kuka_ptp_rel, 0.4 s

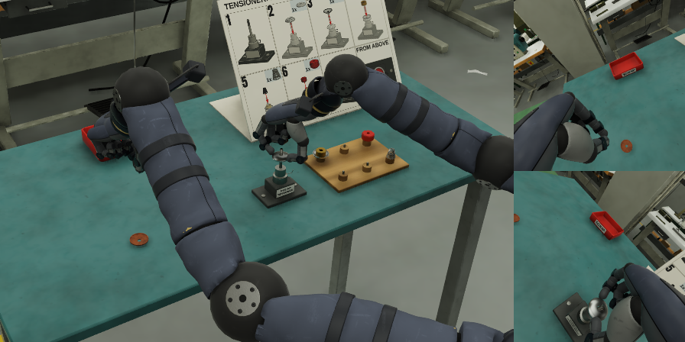R joints 74 3 -43 62 37 -84 26, 705 2 82, -2 8 -100, 97 24 0, 19, tips 16 20 107, 18 64 108, 6 44 68, -10 42 59, -22 40 54. L joints 89 31 -49 52 61 -82 16, 736 290 183, 1 -17 -98, -100 0 -1, 0, tips 15 -40 124, 18 -51 125, 7 -44 68, -10 -41 61, -22 -40 55. Torso joints 551. Base. Camera -95 804 852, 60 -56 -58, -67 -74 3

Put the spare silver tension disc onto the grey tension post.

R: PTP_REL {A1 -0.64, A2 0.19, A3 -0.10, A4 0.33, A5 -0.20, A6 0.37, A7 0.04}
R: GRIP(15.4)
L: GRIP(0.3)
